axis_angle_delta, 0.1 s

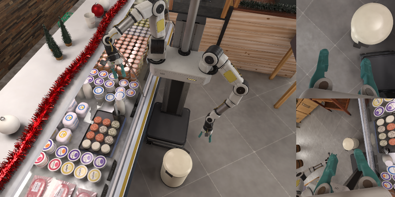R 390 -318 1221, 44 41 -80, 8 -91 -42, 37. L 312 297 618, 40 3 -92, -36 -91 -19, 71. Camera 1104 2 2007, -60 -13 -79, -24 97 3

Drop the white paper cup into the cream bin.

right position: -2.0 -4.7 2.1; rotation: 0.09 -0.02 -1.00 5.5
left position: 0.0 0.0 0.0
